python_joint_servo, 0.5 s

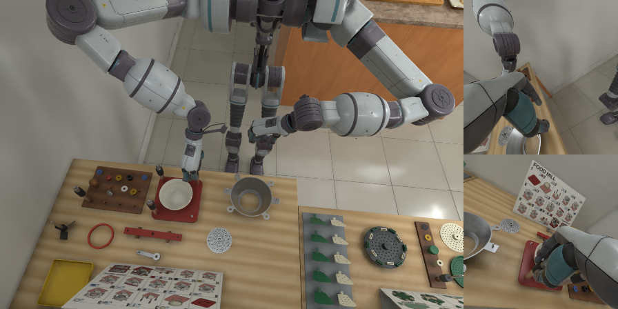R joints -56 133 34 133 33 -65 121, 532 -221 135, -1 1 -100, 97 -25 -1, 16, tips 21 38 153, 33 72 154, 9 76 154. L joints 76 52 -75 133 85 -60 -15, 414 23 225, -2 -2 -100, 2 100 -2, 23, tips 21 -28 153, 22 -88 154, 9 -54 93. Torso joints 546. Base. Camera 995 -63 1113, -50 -2 -87, -10 99 3
right.servo_j([-0.972, 2.315, 0.600, 2.324, 0.569, -1.127, 2.112])
right.gripper.move(0.016)
right.move_thumb(0.021, 0.038, 0.153)
right.move_index(0.033, 0.072, 0.154)
right.move_middle(0.009, 0.076, 0.154)
left.servo_j([1.330, 0.903, -1.311, 2.317, 1.483, -1.040, -0.261])
left.gripper.move(0.023)
left.move_thumb(0.021, -0.028, 0.153)
left.move_index(0.022, -0.088, 0.154)
left.move_middle(0.009, -0.054, 0.093)
torso.move(0.546)
base.move(0.000, 0.000, 0.000)

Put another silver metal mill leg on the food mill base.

right.servo_j([-0.977, 2.310, 0.599, 2.317, 0.564, -1.115, 2.112])
right.gripper.move(0.001)
right.move_thumb(0.021, 0.050, 0.150)
right.move_index(0.032, 0.066, 0.152)
right.move_middle(0.009, 0.070, 0.152)
left.servo_j([1.331, 0.902, -1.311, 2.316, 1.484, -1.041, -0.261])
left.move_index(0.022, -0.089, 0.154)
